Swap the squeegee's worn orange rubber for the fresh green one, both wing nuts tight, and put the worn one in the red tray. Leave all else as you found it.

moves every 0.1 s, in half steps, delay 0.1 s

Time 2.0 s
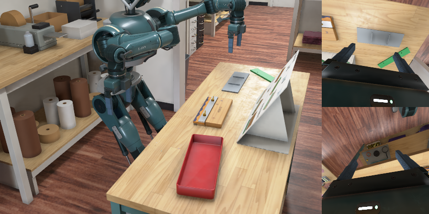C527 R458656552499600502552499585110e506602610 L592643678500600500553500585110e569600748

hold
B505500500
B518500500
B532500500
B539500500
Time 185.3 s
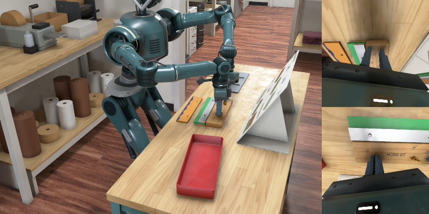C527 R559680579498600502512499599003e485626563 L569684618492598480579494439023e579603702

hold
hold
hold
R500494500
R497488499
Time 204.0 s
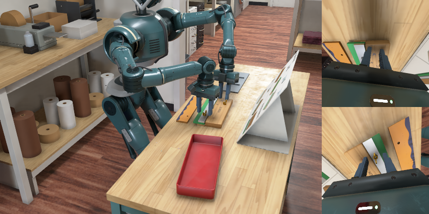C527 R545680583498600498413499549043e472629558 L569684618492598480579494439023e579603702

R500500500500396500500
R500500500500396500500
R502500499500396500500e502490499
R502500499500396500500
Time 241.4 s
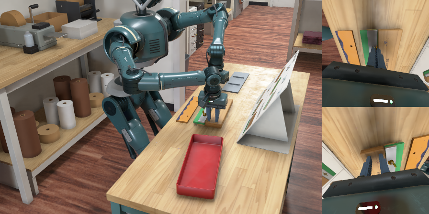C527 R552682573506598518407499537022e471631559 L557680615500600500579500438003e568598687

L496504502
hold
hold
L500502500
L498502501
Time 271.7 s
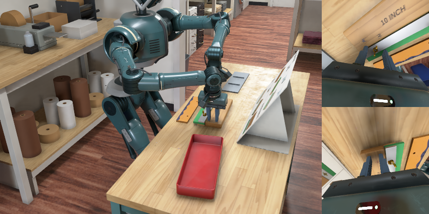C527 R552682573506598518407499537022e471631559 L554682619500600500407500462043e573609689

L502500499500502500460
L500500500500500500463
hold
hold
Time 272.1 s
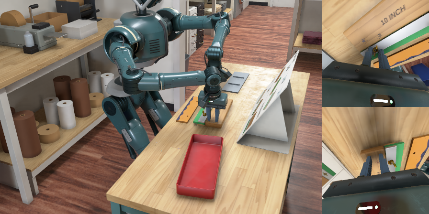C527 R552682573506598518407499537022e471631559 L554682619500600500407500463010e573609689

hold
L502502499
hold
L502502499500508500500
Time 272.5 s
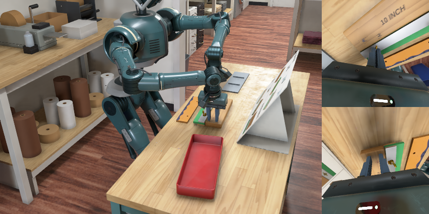C527 R552682573506598518407499537022e471631559 L554682619500600500407500463003e573609689

L502502499500544500500
L502502499500582500500
L502502499500600500500
L502502499500604500500
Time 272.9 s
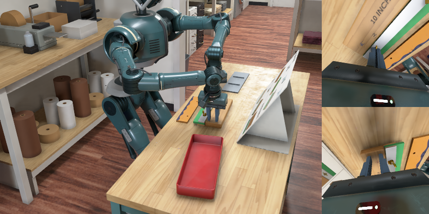C527 R552682573506598518407499537022e471631559 L555682620500600500403500523003e573610689

L502502499500604500500
L502504499500604500500e501502502
L502504499500604500500
L502504499500606500500
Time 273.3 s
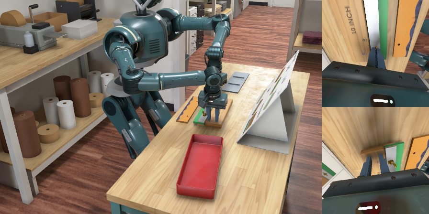C527 R552682573506598518407499537022e471631559 L557682620500600500447500585003e574612689

L500504500500604500500
L500504500500604500500
L500504500500604500500
L500504500500604500500
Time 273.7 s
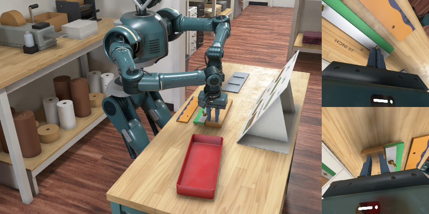C527 R552682573506598518407499537022e471631559 L559682618500600500522500597003e574614690

L500504500502606499500
L500504500502606499500
L500504500500604500500
L501504502500596500500
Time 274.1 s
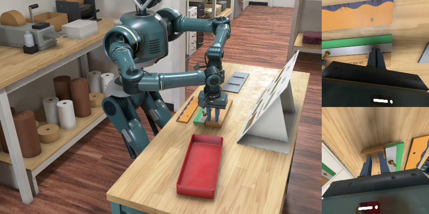C527 R552682573506598518407499537022e471631559 L559682617500600500579500561003e574616690

L501504502500560500500
L501504502500522500500
hold
hold
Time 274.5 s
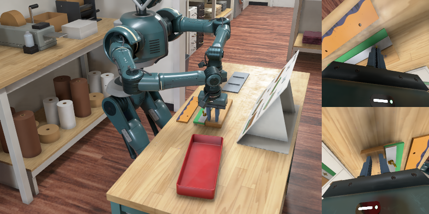C527 R552682573506598518407499537022e471631559 L558682616500600500593500537003e574616690

L501504502500500500540
hold
hold
hold
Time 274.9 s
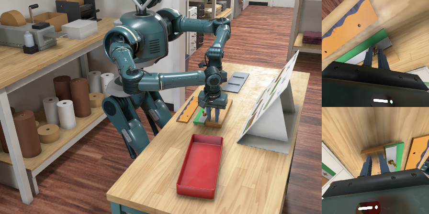C527 R552682573506598518407499537022e471631559 L558683617500600500593500537025e575616690

hold
hold
L499500498500492500500
L499500498500456500500
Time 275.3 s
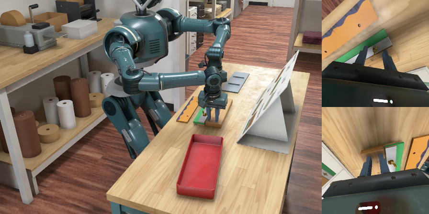C527 R552682573506598518407499537022e471631559 L558683616500600500592500539043e575616690

L500500500500418500500e498490496
L500500500500398500500
L500500500500396500500
L500502500500396500500
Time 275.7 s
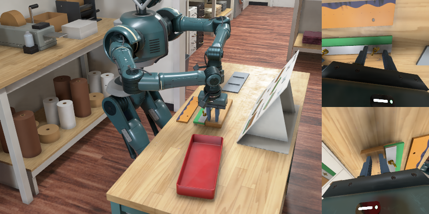C527 R552682573506598518407499537022e471631559 L558683618500600500537500593043e574614690

L502502499500396500500
L501500497500396500500
L501500497500396500500
L502500499501396502500e497486499
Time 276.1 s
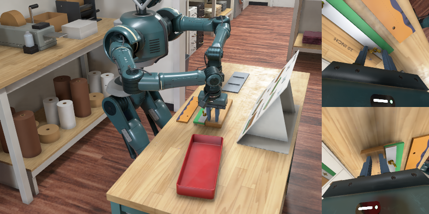C527 R552682573506598518407499537022e471631559 L557683620500600500461500592043e574613690

L500502500501396502500
L500500500500396500500
L500500500500396500500
L501500497500396500500
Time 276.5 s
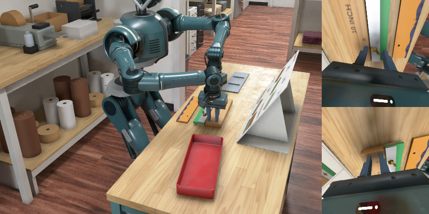C527 R552682573506598518407499537022e471631559 L556683620500600500407499537043e574611689

L499500498500396500500
L500500500500396500500
L500502500500402500500
L500502500500440500500
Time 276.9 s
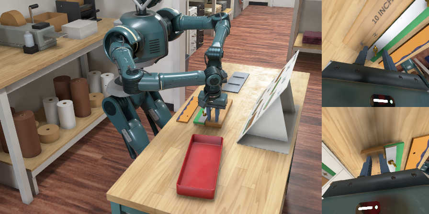C527 R552682573506598518407499537022e471631559 L554683619500600500406500466043e573609689

L499500498500478500500
hold
hold
L500502500500502500460
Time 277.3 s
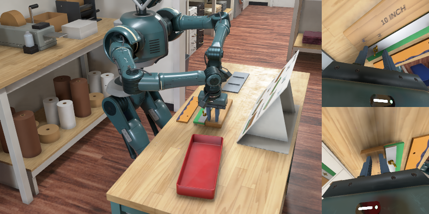C527 R552682573506598518407499537022e471631559 L554682619500600500407500462043e573609689

L500502500500502500460
L502502499500500500460
hold
hold
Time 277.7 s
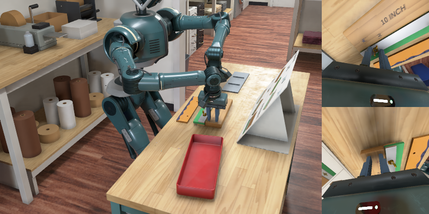C527 R552682573506598518407499537022e471631559 L554683619500600500407500463009e573609689

hold
hold
hold
L500500500502508499500
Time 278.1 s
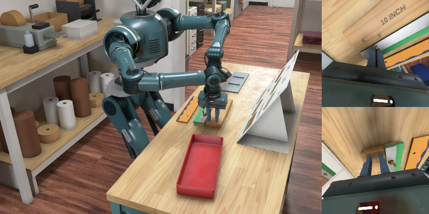C527 R552682573506598518407499537022e471631559 L554683619500600499407499463003e573609689

L500500500502544499500
L500500500500582500500
L500500500500600500500
L501500497500604500500
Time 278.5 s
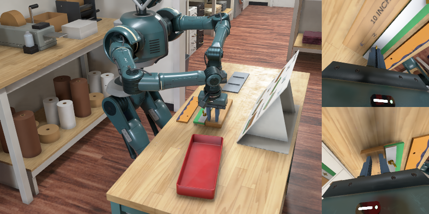C527 R552682573506598518407499537022e471631559 L555683620500600500403500523003e574611689

L499500498500604500500
L499500498500604500500
L500500500502604499500
L500500500502606499500e499502498
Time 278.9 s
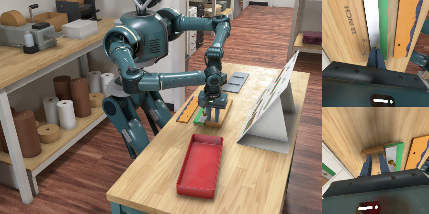C527 R552682573506598518407499537022e471631559 L557683620500600500439500579003e574613690

L500500500502606499500
L500500500502604499500
L500500500500604500500
L500500500500604500500
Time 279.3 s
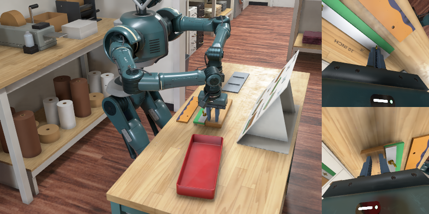C527 R552682573506598518407499537022e471631559 L558683618500600500523500597003e574614690

L500500500500604500500
L500500500500604500500
L500500500500604500500
L500500500499598498500
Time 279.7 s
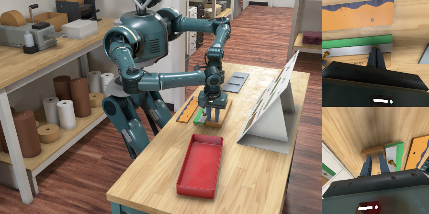C527 R552682573506598518407499537022e471631559 L558683617500600500579500561003e574616690

L500500500499562498500
hold
hold
L500500500500500500500
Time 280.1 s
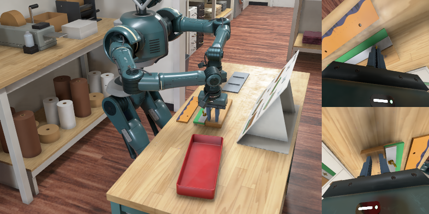C527 R552682573506598518407499537022e471631559 L558683616500600500593500537003e574616690

hold
hold
L500500500500500500540
hold
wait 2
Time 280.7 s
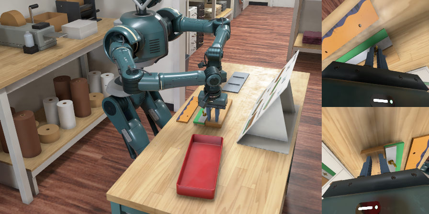C527 R552682573506598518407499537022e471631559 L558683616500600500593500537024e574616690

hold
hold
hold
hold
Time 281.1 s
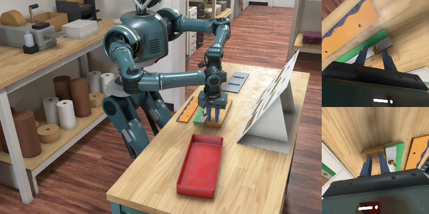C527 R552682573506598518407499537022e471631559 L558683616500600500593500537043e574616690

L502502499500492500500
L502502499500456500500
L500500500500418500500e499492498
L500498500500400500500
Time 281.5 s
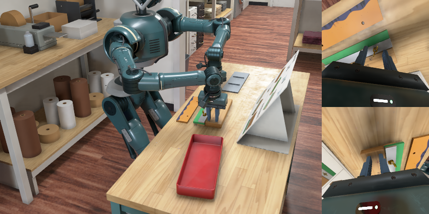C527 R552682573506598518407499537022e471631559 L558683617500600500577500564043e574616690

L502500499500396500500
L502502499500396500500
L499500498500396500500
L499500498500396500500e497488499
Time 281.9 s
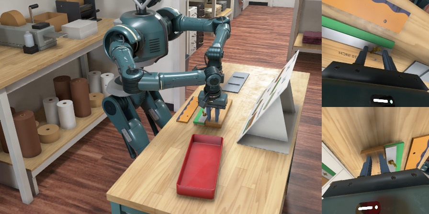C527 R552682573506598518407499537022e471630559 L558683619500600500499500600043e574614689

L500500500500394500500
L500500500500396500500
L499500498498396501500
L501500497500396500500
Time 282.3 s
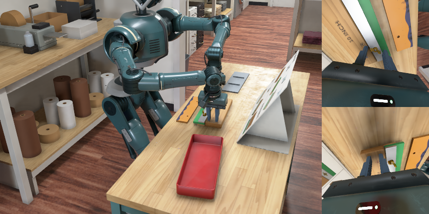C527 R552682573506598518407499537022e471631559 L557682620500600500436500577043e574612689

L502500499500396500500
L500502500500396500500
L500502500500396500500e497488499
L499502498500396500500
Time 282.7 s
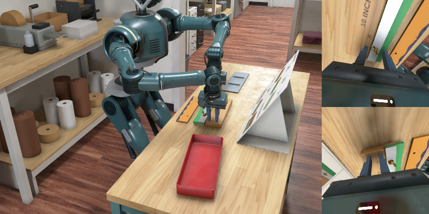C527 R552682573506598518407499537022e471631559 L555683620500600500400500509043e573610689

L499502498500404500500
L502500499500438500500
L502500499
hold
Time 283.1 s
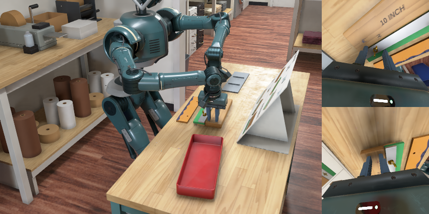C527 R552682573506598518407499537022e471631559 L554683619500600500407500463043e573609689

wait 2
L500500500500500500460
L500500500500500500460
L501500497500500500460
L501502497500500500467
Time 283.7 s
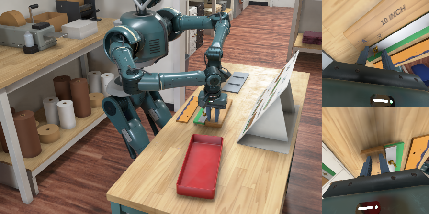C527 R552682573506598518407499537022e471631559 L554683619500600500407500463028e573609689

hold
hold
L500500500
hold
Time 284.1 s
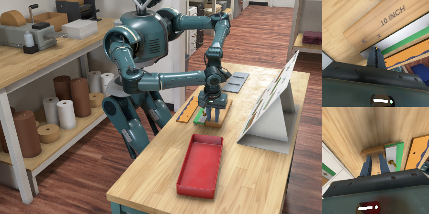C527 R552682573506598518407499537022e471631559 L554683619500600500407500463003e573609689

L500500500500508500500
L500500500500544500500
L500500500500582500500
L501500502500600500500
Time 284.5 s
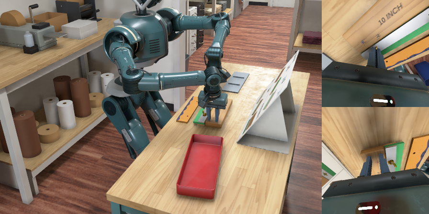C527 R552682573506598518407499537022e471631559 L554683619500600500400500494003e573610689

L501498502500604500500
R497510499498500501500 L501498502500604500500
L503498501500604500500
L503500501500604500500e500498500
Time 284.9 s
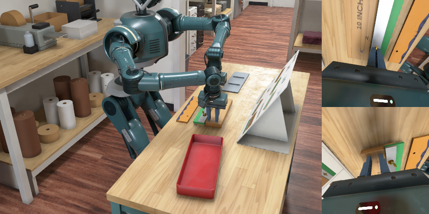C527 R552682573506598518407499537022e471631559 L556683620499600500425500566003e574613689

L503500501500598500500
L502500499500562500500
hold
hold
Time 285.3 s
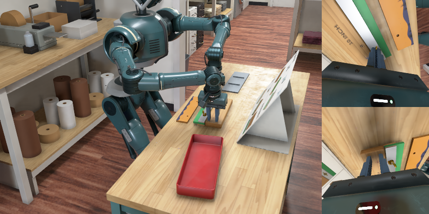C527 R552682573506598518407499537022e471631559 L557683620499600500462500592003e574613689

L502500499499502498500
hold
hold
L502500499500544500500
L502500499500580500500
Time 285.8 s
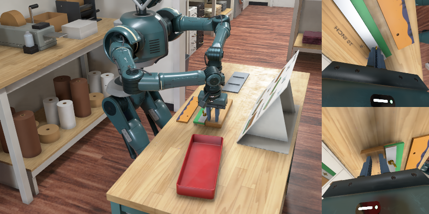C527 R552682573506598518407499538022e471631559 L558683619500600500482500598003e574613689

L500500500500562500500
L500500500
hold
hold
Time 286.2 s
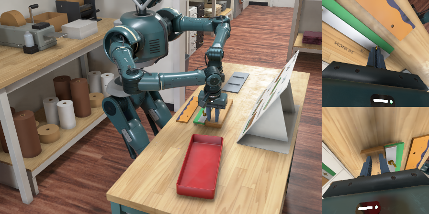C527 R552682573506598518407499538022e471631559 L558683619500600500499500600003e574614689

L500500500500528500500
L500502500500546500500
L500502500500536500500
hold
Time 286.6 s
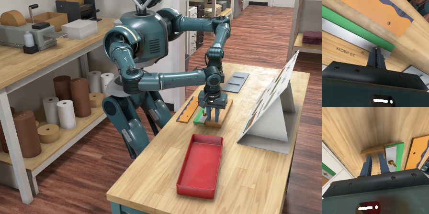C527 R552682573506598518407499538022e471631559 L559683618500600500518500598003e574614689

hold
L500500500500522500500
L498500501500536500500
L498500501500528500500
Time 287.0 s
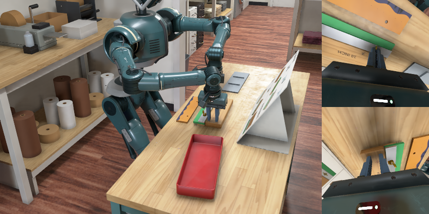C527 R552682573506598518407499538022e471631559 L559683618500600500530500595003e574614690

L498500501500514500500
hold
hold
L498500501500506500524
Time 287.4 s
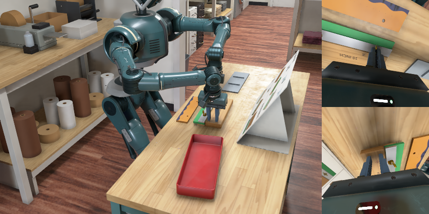C527 R552682573506598518407499538022e471631559 L559683618500600500534500594004e574614690

hold
hold
hold
hold
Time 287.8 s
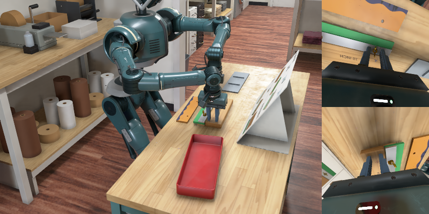C527 R552682573506598518407499538022e471631559 L558683618500600500536500593028e574614690

hold
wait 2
R496494500496500502503 L502478499500500500510
R496476500495500503506 L506456504500502500522
R499460498495500503500 L510452531500512500500
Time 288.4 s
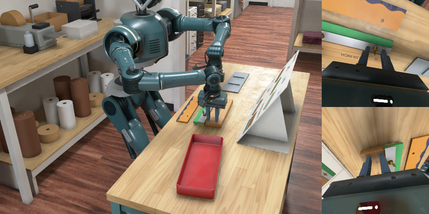C527 R551680573505599516407499538028e471630558 L559678618500600500537500593042e574612691

R499460503493500503505 L514460559500522500520
R492476517491500504500 L519464570500526500500
R481494531489500505505 L520466572500526500516
R474502539487500506500 L519466575500528500500
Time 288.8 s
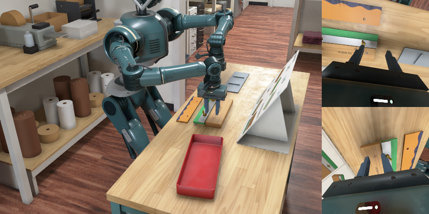C527 R550675576502600509407499538038e472627558 L563670632500600500553500585071e581607704

R474502545486500504504 L518464578502528499515
R475502547486500504500 L518464578503528501500
R474502543487500506505 L521466578503528501515
R475502540487500506500 L521466578500528500500e507484583
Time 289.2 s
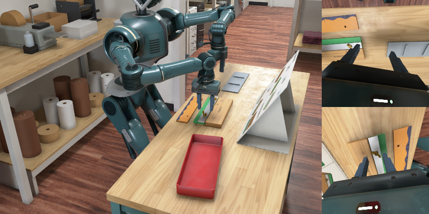C527 R544675585499600499408499538047e471627558 L567662649500600500570500572094e585604722

R475500542489500505505 L519466579500528500516
R474498543489500505500 L519466579503526501500
R474498543487498506505 L517466574503524501500
R476500544487498506500e526492508 L510478546500516500500
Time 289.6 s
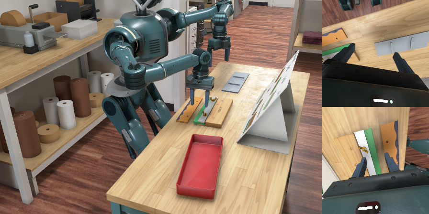C527 R538675595495599489407500538057e474626559 L571654665500600500583500556110e584602739

R477500546487500506505e531490510
R476502544487500506500e531492510
R475504540489500505500e533488514
R480510533492500506500 L500500500
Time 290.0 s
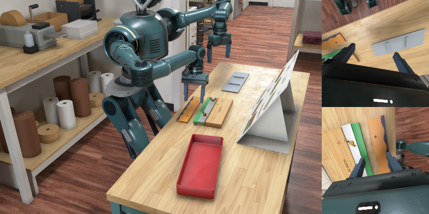C527 R532676605491597479407500538062e481624561 L571653667500600500584500554110e584602742

R488516526495500504500
R494524516
R499530512500500500500
R501530506
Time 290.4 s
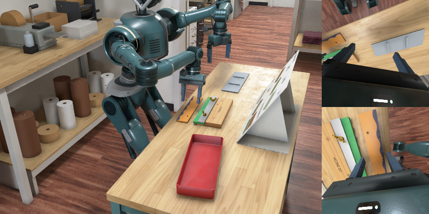C527 R531680608490597477407499538062e484626563 L571653667500600500584500554110e584602741

R502526504
R501522502
R498520501
R498520501
